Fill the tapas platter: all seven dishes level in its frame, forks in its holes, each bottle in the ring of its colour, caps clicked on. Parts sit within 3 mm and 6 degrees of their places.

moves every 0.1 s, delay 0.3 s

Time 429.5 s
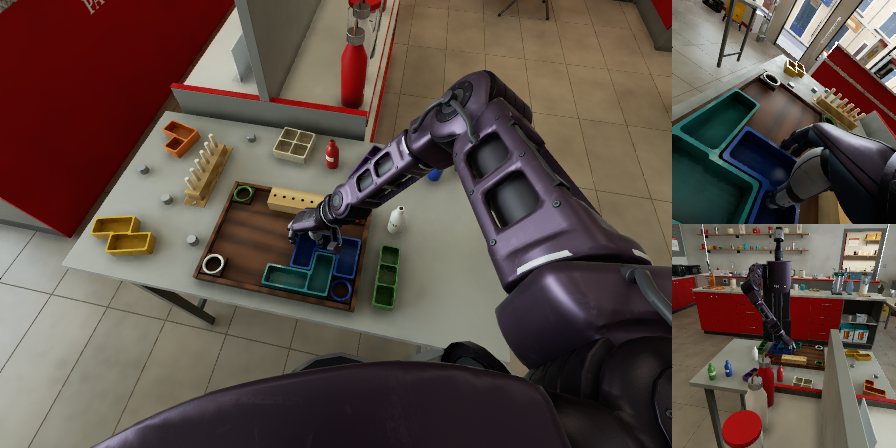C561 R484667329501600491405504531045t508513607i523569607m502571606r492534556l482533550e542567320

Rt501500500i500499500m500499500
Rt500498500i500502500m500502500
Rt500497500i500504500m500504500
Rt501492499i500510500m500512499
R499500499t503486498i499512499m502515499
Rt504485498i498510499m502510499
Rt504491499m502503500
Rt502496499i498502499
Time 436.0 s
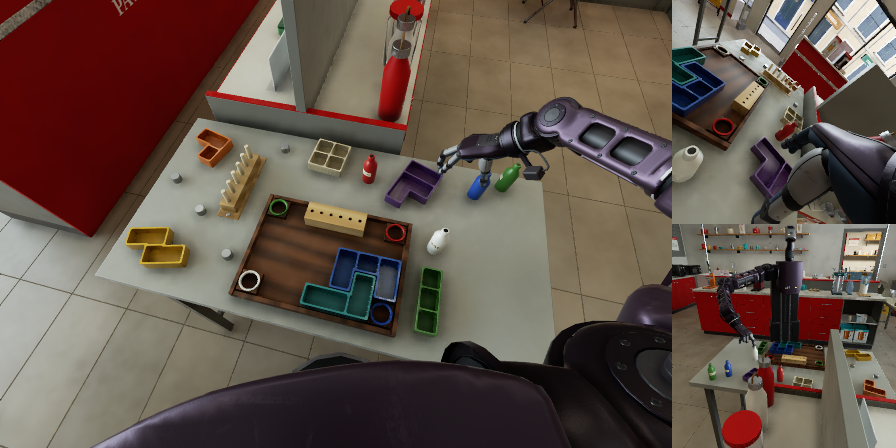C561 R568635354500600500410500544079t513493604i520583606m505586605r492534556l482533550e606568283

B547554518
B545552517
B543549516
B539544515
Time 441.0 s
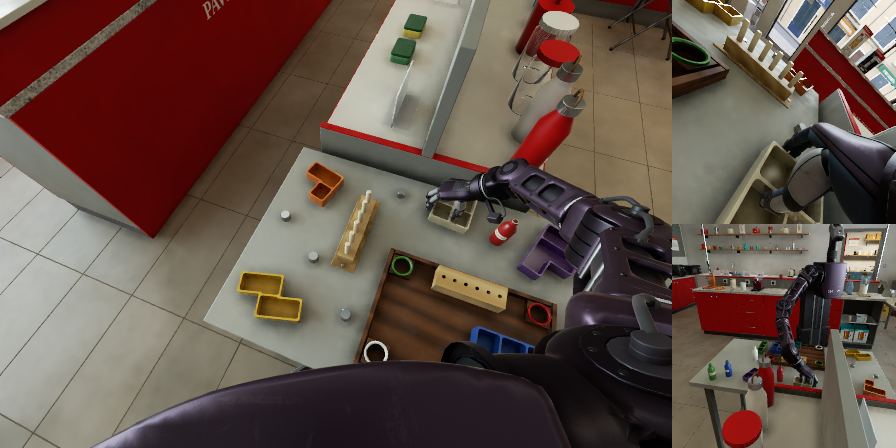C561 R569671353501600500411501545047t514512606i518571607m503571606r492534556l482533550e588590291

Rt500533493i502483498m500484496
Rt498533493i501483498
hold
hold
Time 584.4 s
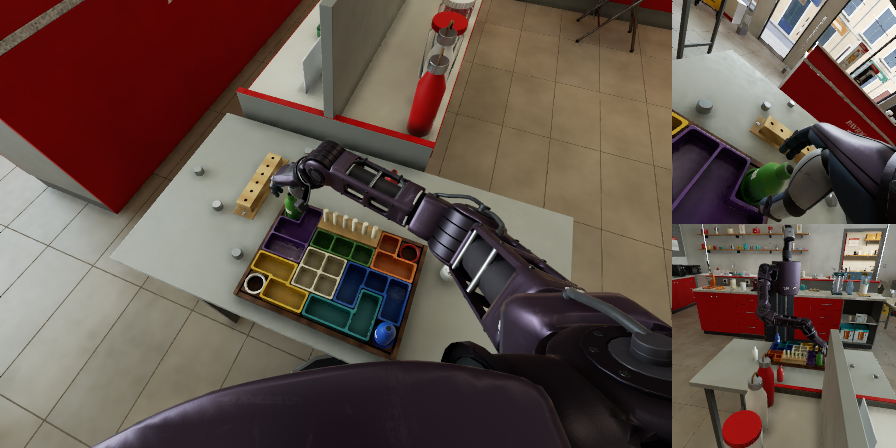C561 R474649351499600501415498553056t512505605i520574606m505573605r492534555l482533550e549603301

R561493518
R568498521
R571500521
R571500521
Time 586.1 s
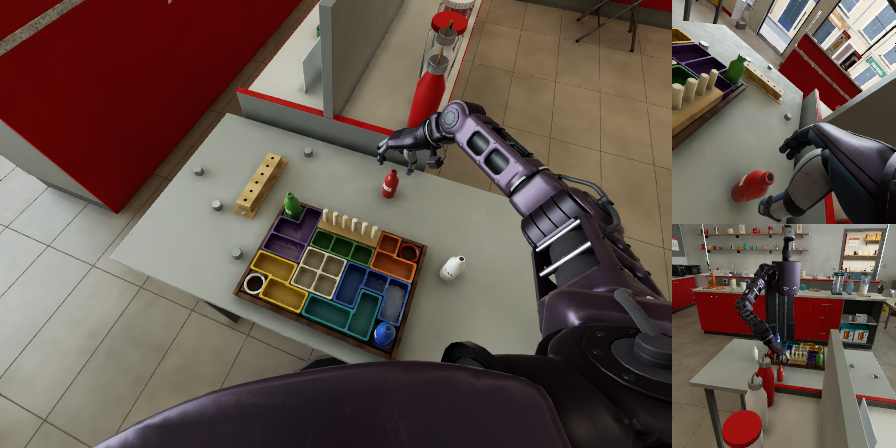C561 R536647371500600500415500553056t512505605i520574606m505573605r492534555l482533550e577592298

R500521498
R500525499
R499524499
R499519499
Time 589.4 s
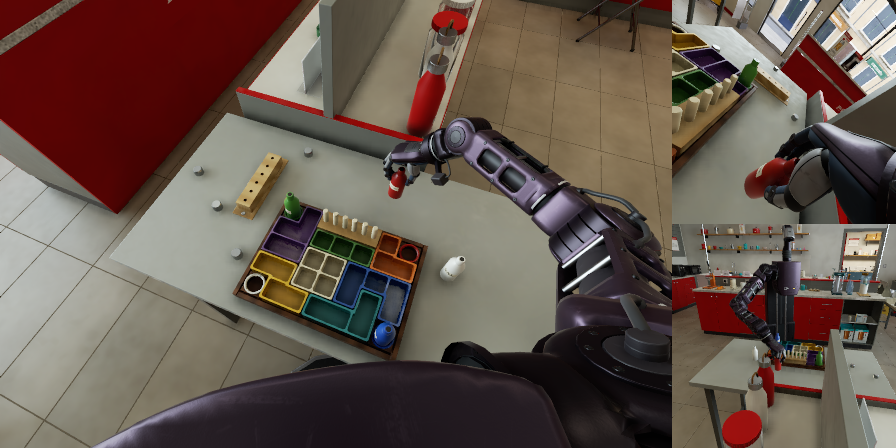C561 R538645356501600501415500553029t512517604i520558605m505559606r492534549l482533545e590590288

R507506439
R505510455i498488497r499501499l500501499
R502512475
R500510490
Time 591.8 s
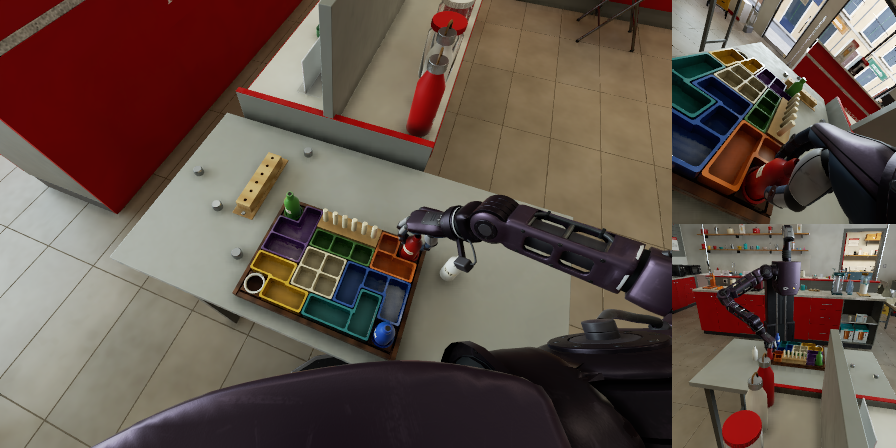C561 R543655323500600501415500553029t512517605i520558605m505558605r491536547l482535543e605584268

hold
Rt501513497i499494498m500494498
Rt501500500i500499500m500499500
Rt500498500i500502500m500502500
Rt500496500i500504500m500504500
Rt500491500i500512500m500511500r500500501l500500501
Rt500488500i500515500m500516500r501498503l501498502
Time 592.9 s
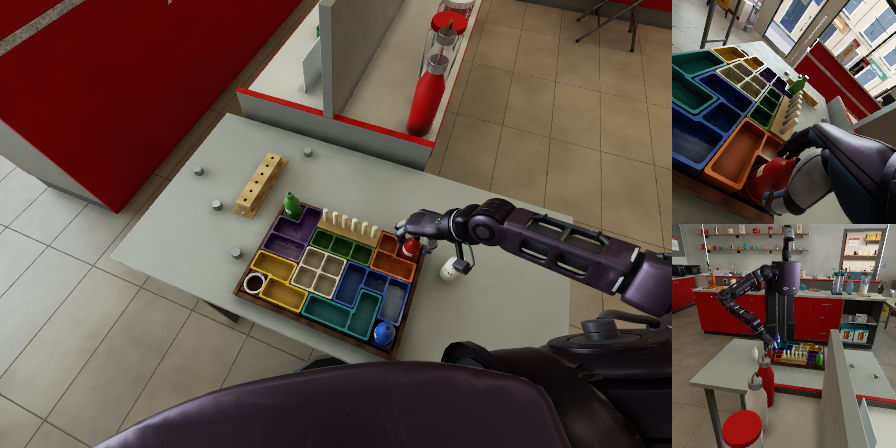C561 R543657323500600501415500553054t512506605i520572606m505572606r492534549l482533544e605585268

Rl501500501
R499500500l501500501
Rr500500502l500500501
Rl500500501
Rr500500502l500500501
R499499500l500500501
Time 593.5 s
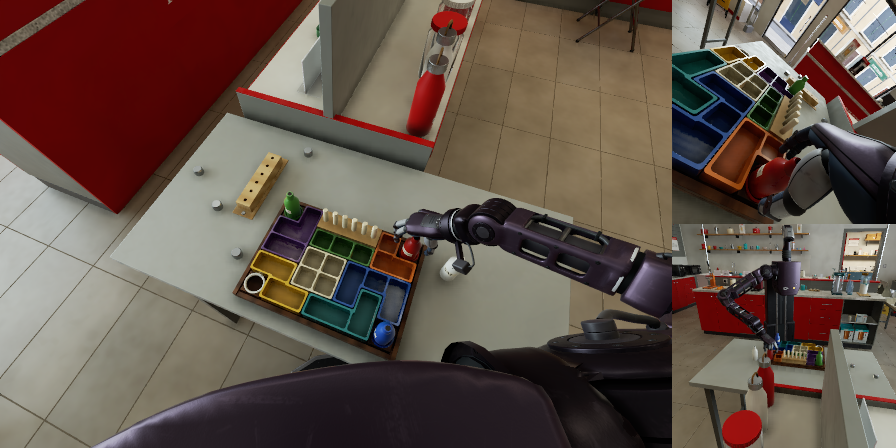C561 R543657323500600501415500553057t512504605i520574606m505574605r492534554l482533548e605585268

R499494500l500500501
R499486499
R499472499l501500501
R501462499
R508461496
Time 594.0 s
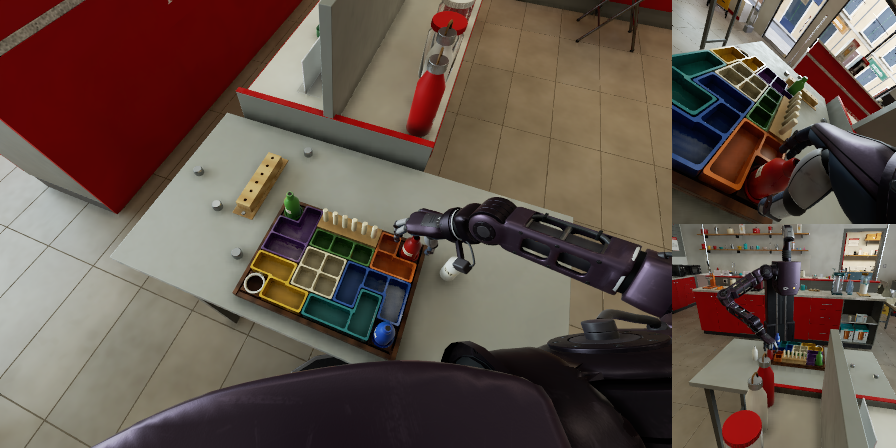C561 R543655323500600501415499553057t512504605i520574606m505574605r492534555l482533549e605584268

R518468491
R533482483
R545495478499500500500
R546509478
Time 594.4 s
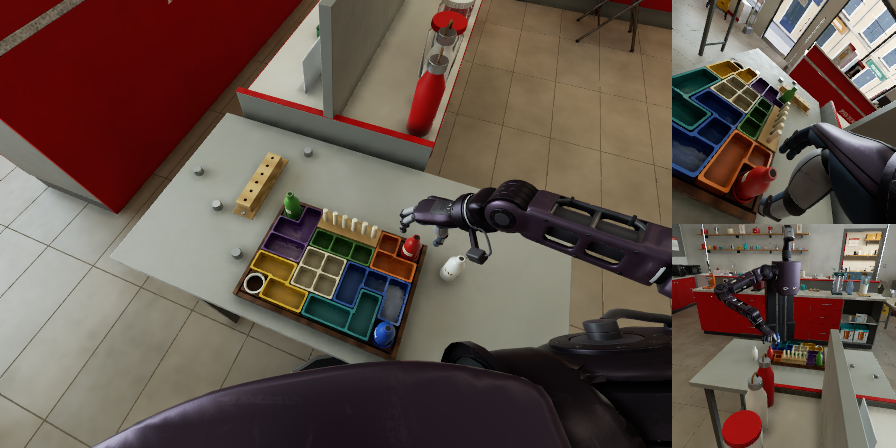C561 R545642322500600501415500553057t512504605i520574606m505574605r492534555l482533550e609577268

R538517483
R523519490
R510514496
R502508499
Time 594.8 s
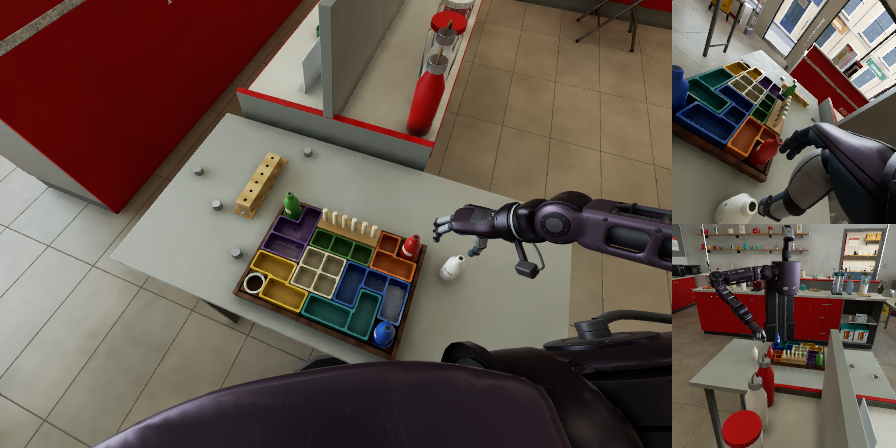C561 R561642315500600500415500553057t512504605i520574606m505574605r492534555l482533550e614559263

hold
hold
hold
R498503500
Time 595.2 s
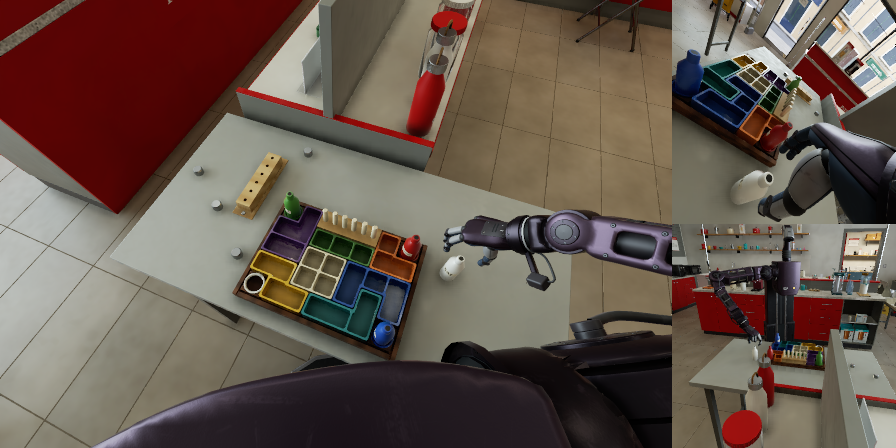C561 R566647313500600500415500553057t512504605i520574606m505574605r492534555l482533550e615558262

R498508500
R498516499
R499522499
R499526499
R499525499
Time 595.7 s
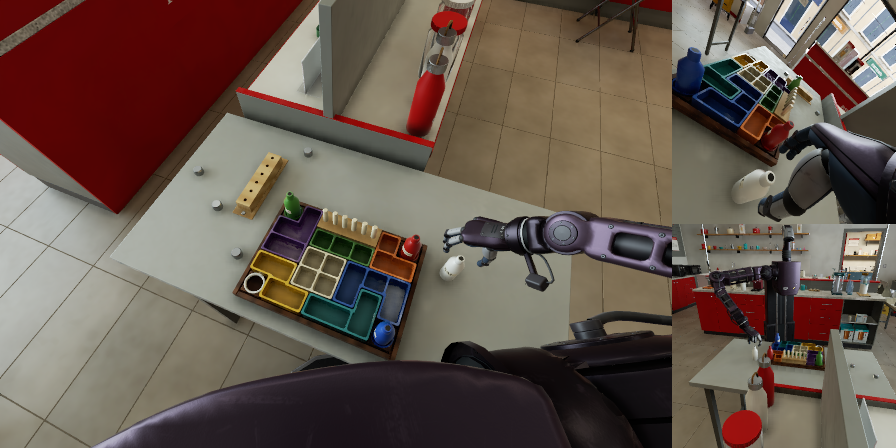C561 R566648313500600500415500553057t512504605i520574606m505574605r492534555l482533550e614561262

R499520499
R499513500
R499506500
R498502500
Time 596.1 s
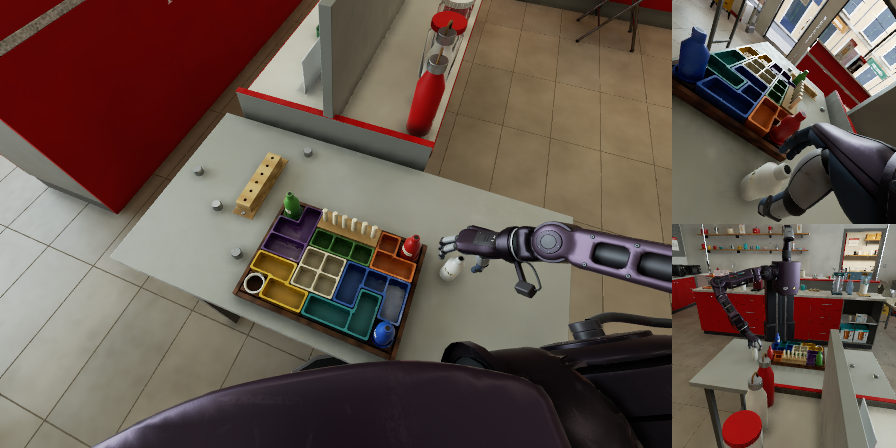C561 R566658313500600500415500553057t512504605i520574606m505574605r492534555l482533550e613569262

hold
hold
hold
Rt500504500i500497500m500495500
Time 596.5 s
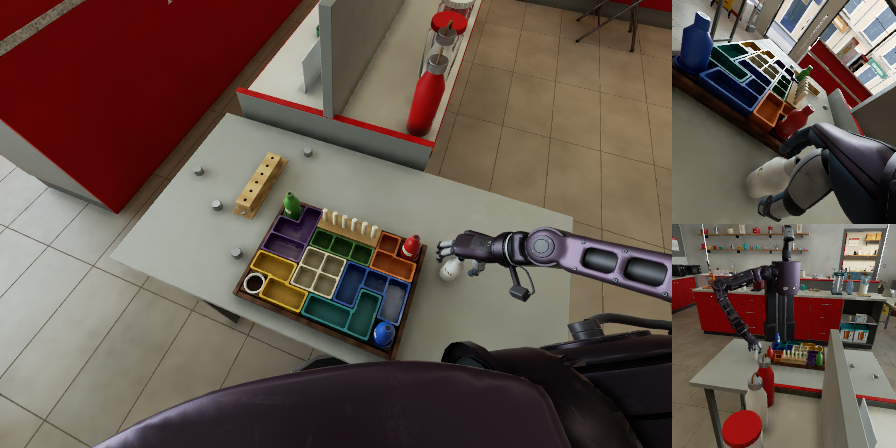C561 R566661313500600500415500553057t512504605i520574606m505574605r492534555l482533550e612571262

hold
Ri500497500m500495500
Rt500504500i500496500m500495500
Rm500495500
Rt500504500i500496500m500495500
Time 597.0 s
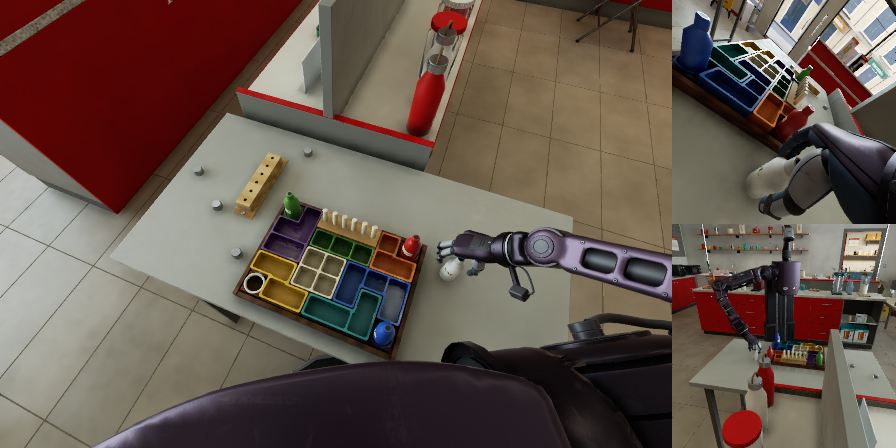C561 R566661313500600500415500553050t513507605i520571606m505569606r492534555l482533550e612571262

Rt500504500i500495500m500494500
Rt500504500i500495500m500495500
Rt500504500i500494500m500494500
Rt500504500i500494500m500494500
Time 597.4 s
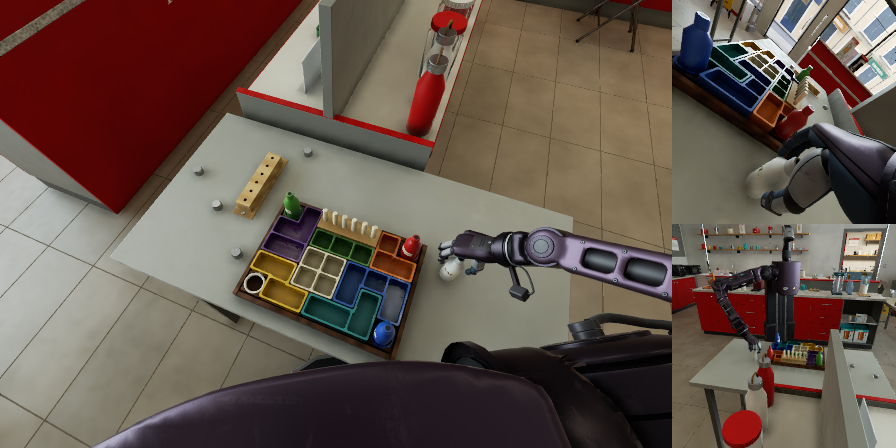C561 R566660313500600500415500553041t513511605i520567606m505564606r492534555l482533550e612571262

R499500500499500500500t500505500i500494500m500499500
Rt500500499i500493499
Rt500503499i500498499m500497499
Rt501512498i499494499m500492498r500500499l500500499
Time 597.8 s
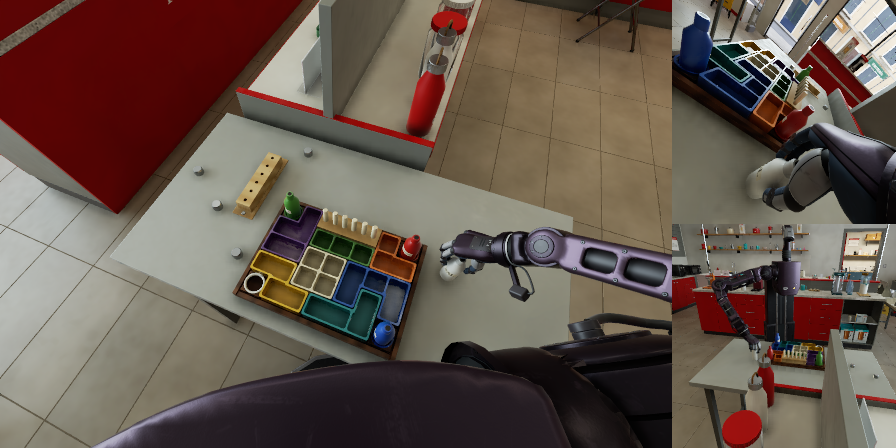C561 R566660313500600500415500553033t513514605i520561606m505559606r492534555l482533550e612571262

Rt502522496i499492498m500489497r500500497l500500498
Rt502520496m500491497
Rt501520495i499490497m500490496l501500498
R498498500m500489496r500500498l501500498
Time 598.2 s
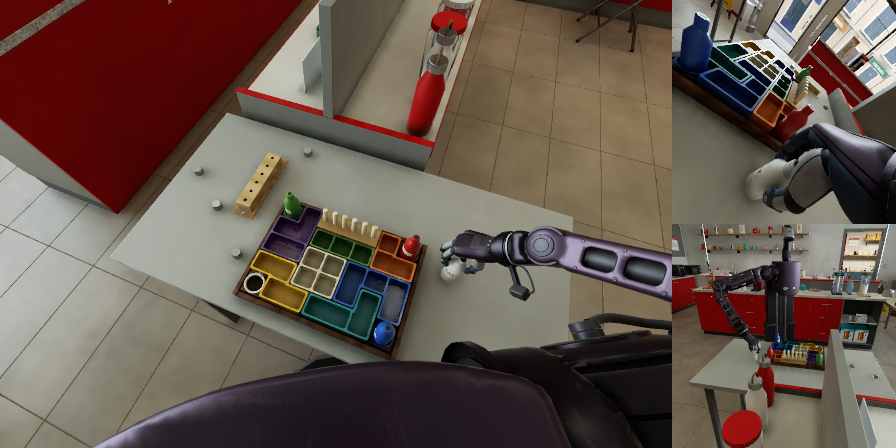C561 R566661313500600499415500553031t512514604i520558605m505558606r492534555l482533550e612571262

R497491500t501520495r500500498
R492480500500499500500t502521495r500500498l500500498
R477464499500496500500m500489496r500500498l500500498
R458451497500493500500t502523494i498489497m500488495r500500498
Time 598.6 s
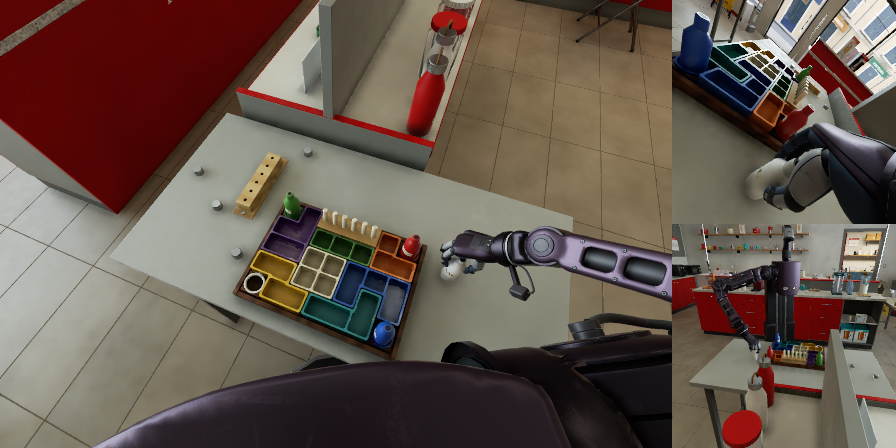C561 R566660313500600499415500553029t513516604i520557605m505558606r492534552l483533547e612570262

R439446495500489500500t503525493i498488497m499487495r500500498l500501498
R428452494500488500500t503526493r500501498
R423469495500487500500
R422485495500487500500r500501499l500501499e471557529
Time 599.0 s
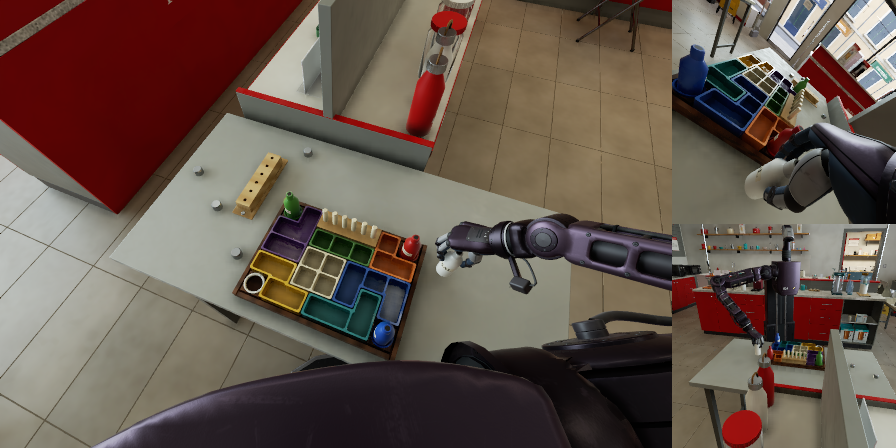C561 R559649313500600500413500549029t513516605i520557605m506558606r492534550l482533545e613564263

R421496495500486500500
R421499495500486500500
R421499495500486501500t501525493i498487496r500501499
R421499494500486501500
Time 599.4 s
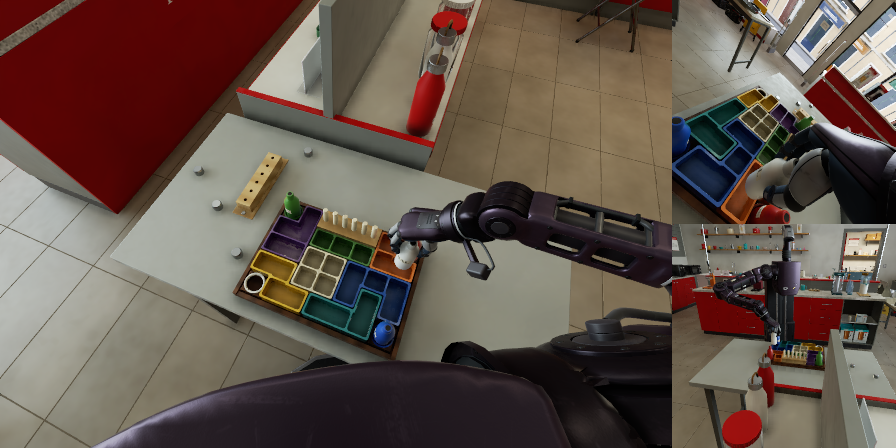C561 R531636310501600500406501533029t513516605i520557606m504557606r492535548l482534543e608577270

R421499494500486500500
R422500494500486500500
R422501494500486500500e429509536
R423505493500486501500e430502530
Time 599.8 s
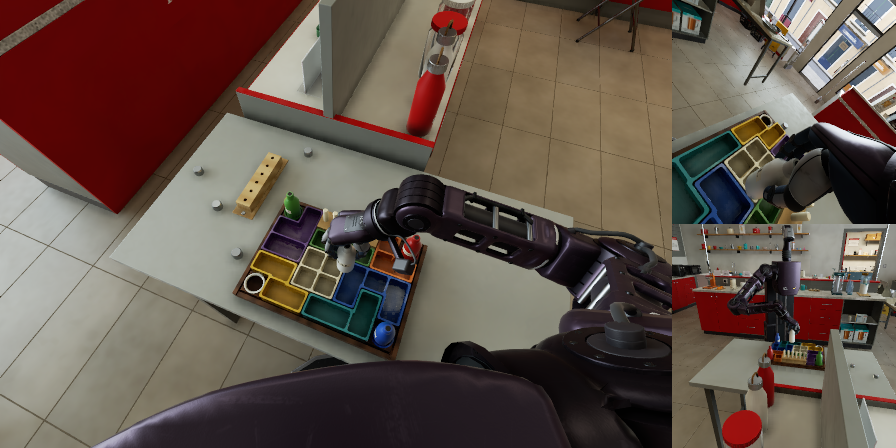C561 R501635308500600499401500515029t513516605i520557606m504557606r492536547l482535543e586598284

R429518494501488501500
R439531494500490501500
R461532496500493500500
R480525498
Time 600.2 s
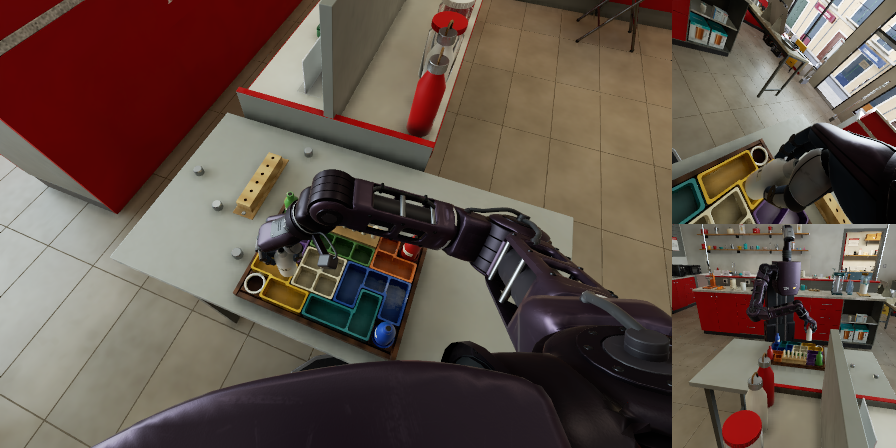C561 R469637306501600499400501494029t513516605i520557605m504557606r492536547l482535543e552605299

R494513499501499501500
hold
hold
hold
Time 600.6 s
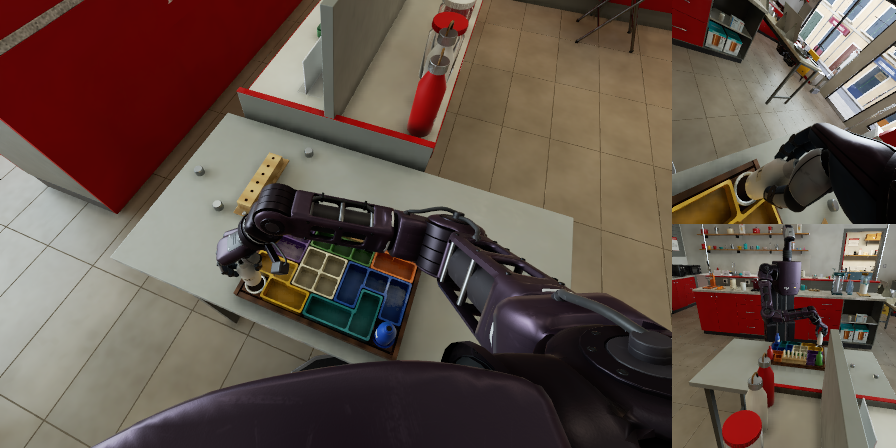C561 R456647305502600499401502486029t513516605i520557605m504557606r492536547l482535543e543607298

hold
hold
hold
R500500499
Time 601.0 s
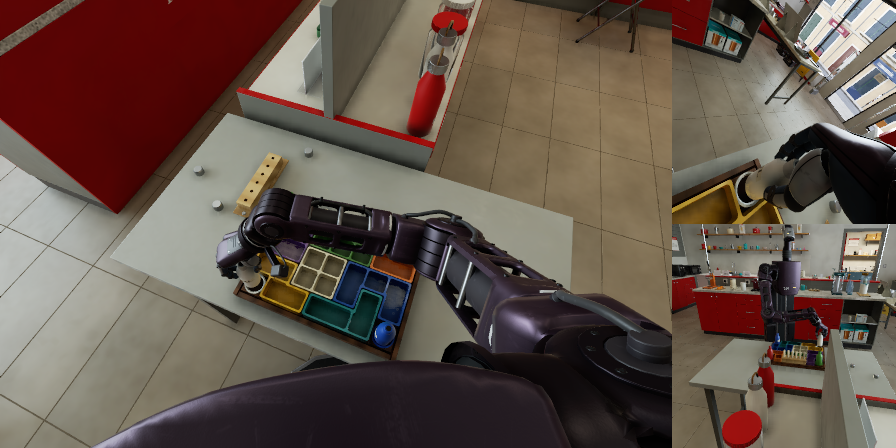C561 R455649305501600500401501486029t513516605i520557605m504557606r492536547l482535543e542607297

hold
R500500499
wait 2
R500502499
R500506499
R500511498
R500513498
R499515498
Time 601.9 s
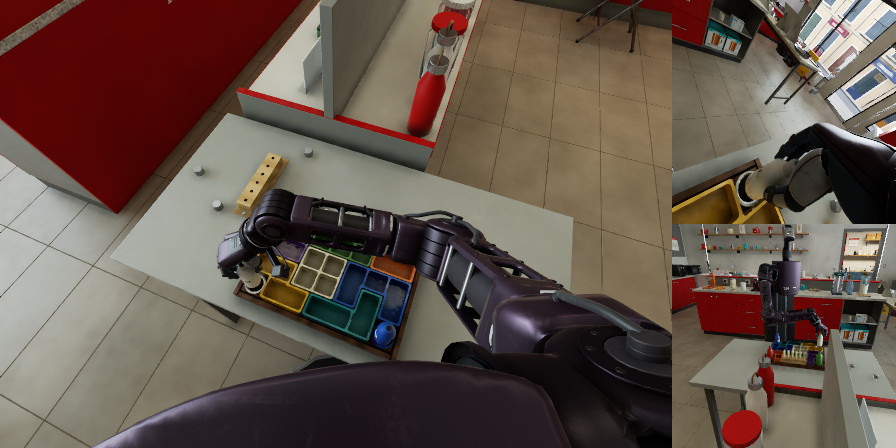C561 R455650305501600500401501486029t513516605i520557605m504557606r492536547l482535543e542608297

R499515499
R499512499
R500508499
hold
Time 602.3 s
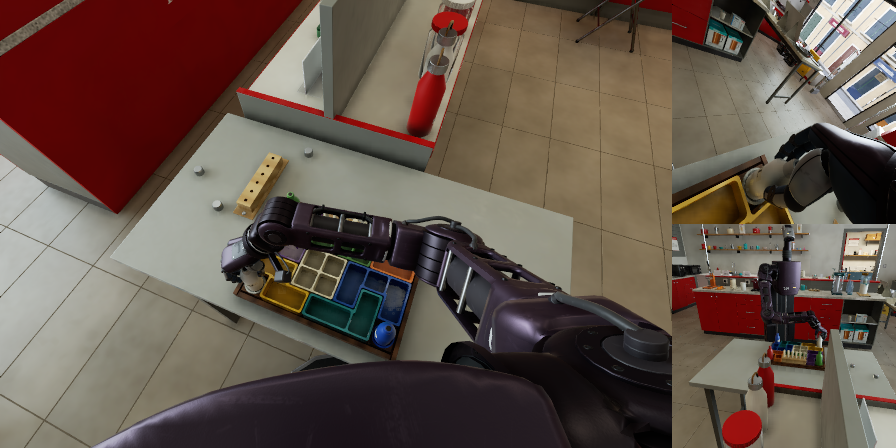C561 R455655305501600500401501486029t513516605i520557605m504557606r492536547l482535543e542609296

hold
hold
R499501500t500513498i499494499m501493498
Rt501500500i500500501m500499500
Rt500498500i500502500m500502500
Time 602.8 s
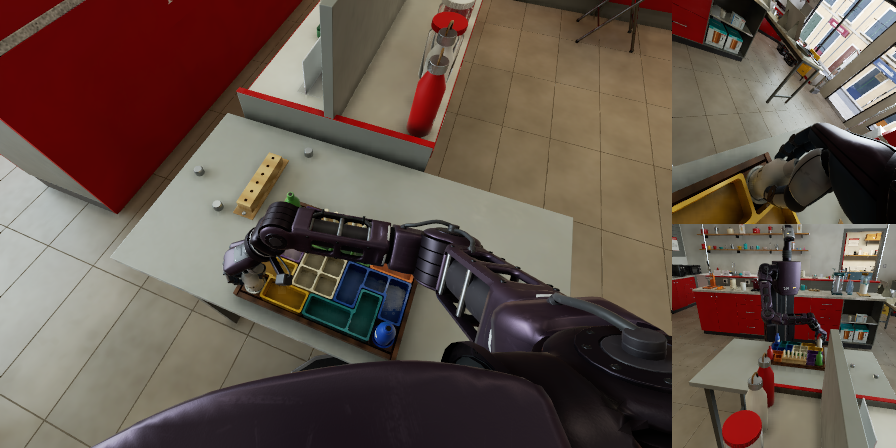C561 R455657305501600500401501486029t513516605i520557606m504558606r492536547l482535543e542610295

Rt500496500i500504500m499504500
Rt500491499i500512499m500512499r500500501l500500501
Rt500487499i500516499m500516499r500497503l501498502
Rt500493499i500511499m501511499r500498505l500498504
Rt500498500m501505500r500499503l500499503
Rr500500502l500500502
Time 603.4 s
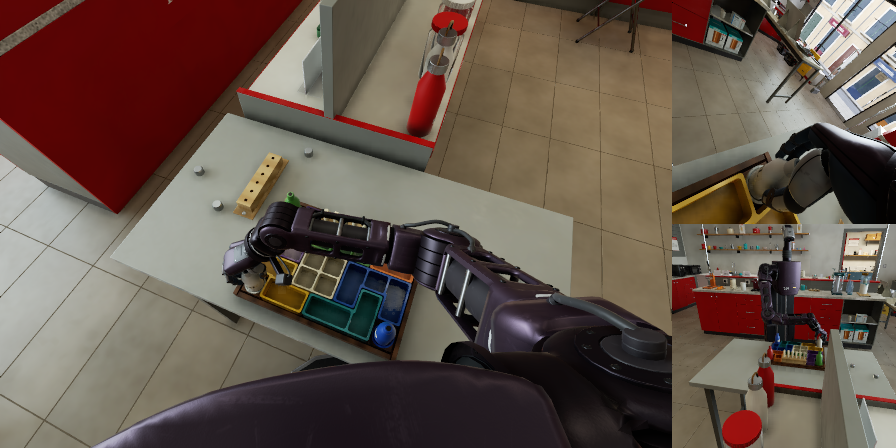C561 R455657305501600500401501486044t513509604i520566606m504566606r492536548l482535543e542610295

Rr500501503l500501503
Rr500500504
Rl500500501
Rl501499502
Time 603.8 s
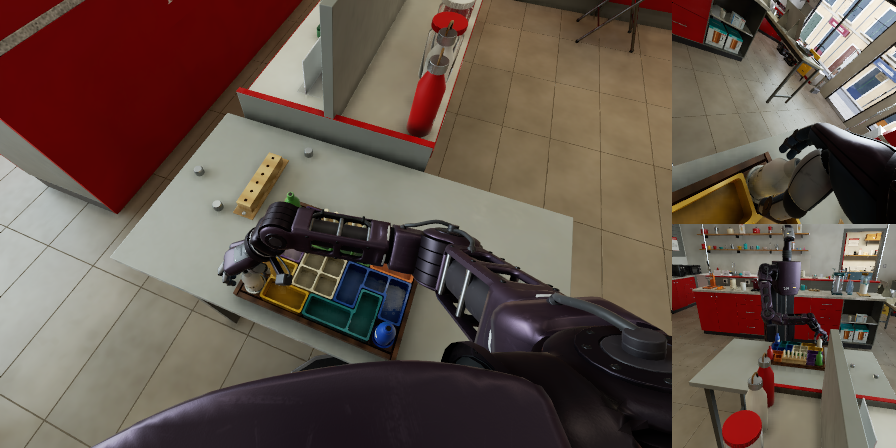C561 R455657305501600500401501486057t513504604i520574605m505574605r492534552l482533547e542610295

hold
Rl500500501
R500499499
R500493499
R500484500
R499470500
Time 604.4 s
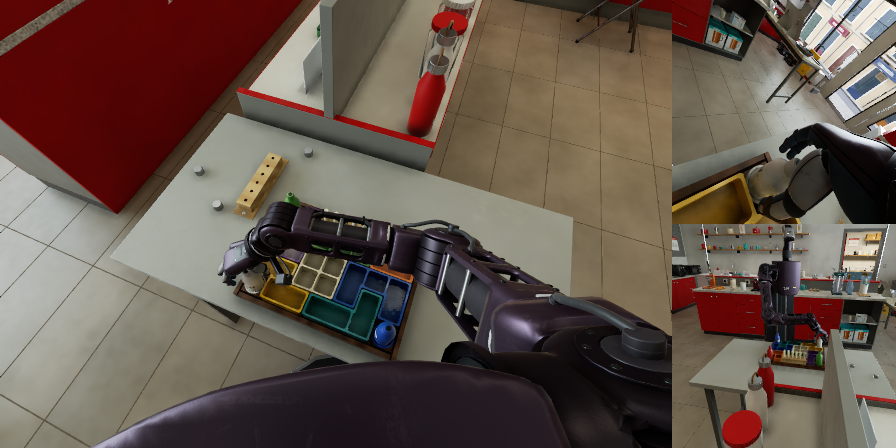C561 R455657305501600500401501486057t513505604i520574605m505574605r492534555l482533550e542610295

R498462501500501500500
R495469505500507500500
R492483509500514500500
R487494516500524500500
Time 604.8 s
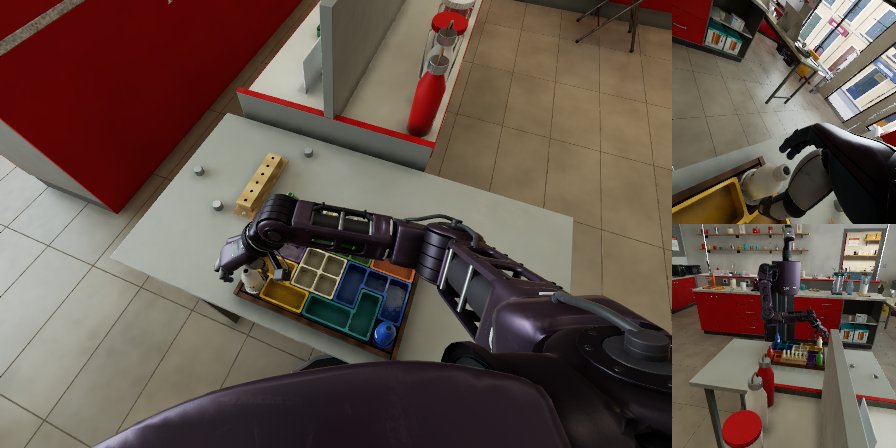C561 R455650305500600500401500486057t513505604i520574605m505574605r492534555l482533550e543609296

R484498521500531500500
R482501524500536500500e481506493
R482506524500537500500e478503495
R481518525501538500500e474507489
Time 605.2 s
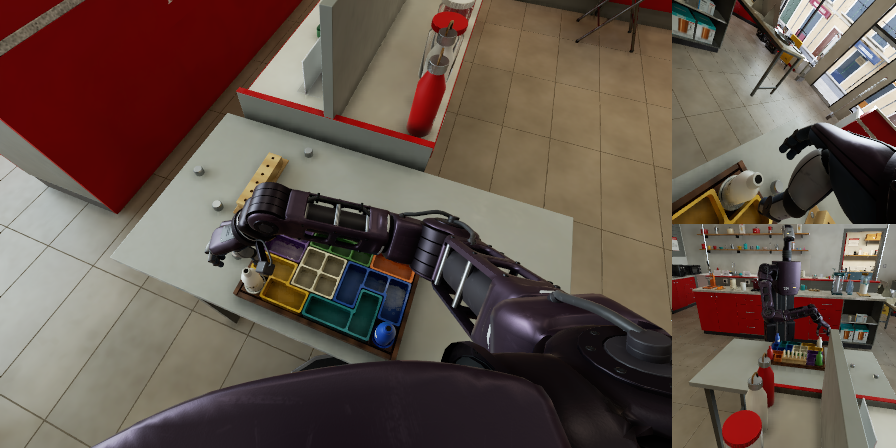C561 R451643311500600500401500514057t513505604i520574605m505574605r492534555l482533550e539608296

R482531524501536500500
R484544521501533500500e469509481
R487547517501527500500e472501489
R492538511501517500500e481497497
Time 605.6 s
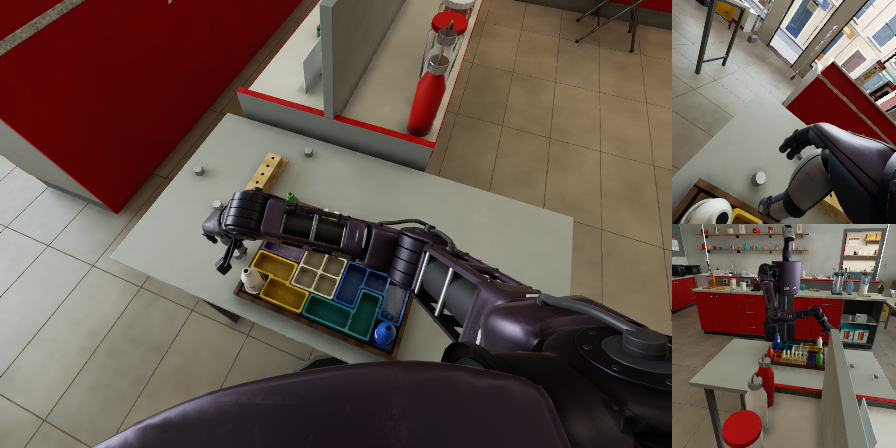C561 R444649320500600499419501559057t513505604i520574605m505574605r492534555l482533550e529611292

R496525506501509500500e489497500
R499512501
hold
hold
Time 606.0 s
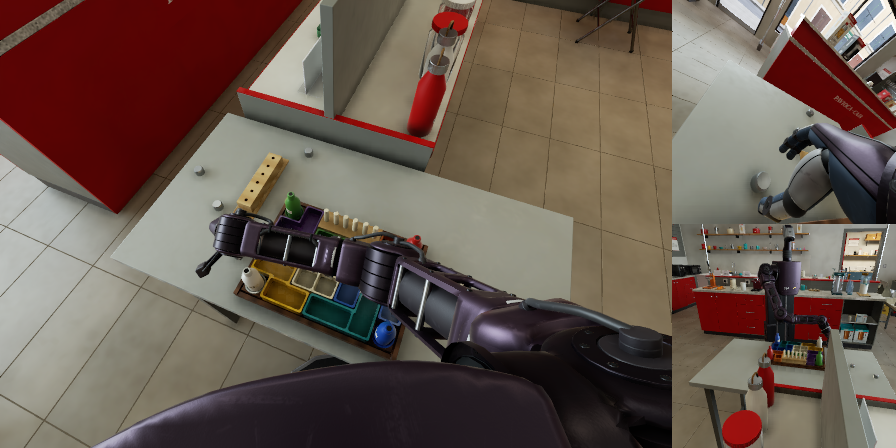C561 R441663325500600499438501578057t513505604i520574605m505574605r492534555l482533550e521611290

hold
R500500500
hold
hold
R500500500
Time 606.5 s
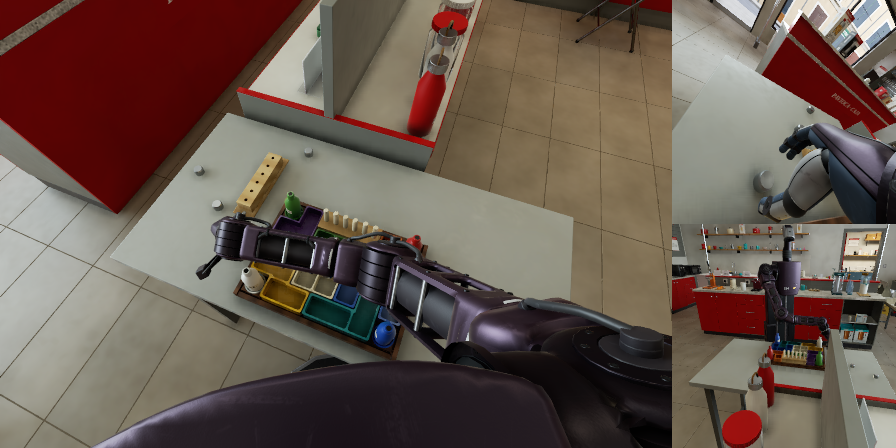C561 R441664325500600500438500579057t513505604i520574605m505574605r492534555l482533550e521611290

hold
hold
R499500500
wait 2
R500503499t500506500i500494500m500495500
R500508499e500498502
R501515499m500495500e498496504
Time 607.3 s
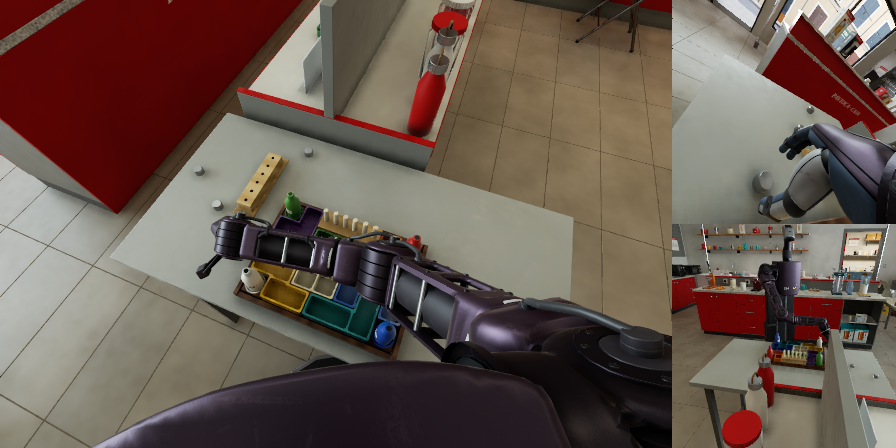C561 R441664326500600500438500579057t513505604i520574605m505574605r492534555l482533550e520610290

R501519499501500500500t500505500i499497500e497495504
R501518499t501514499i499493500m500494499r500500498l500500498e496497502
R500513498t499500500i500500501m500499500r499500500l500499500e497498502
R500506499t500497500i500502500
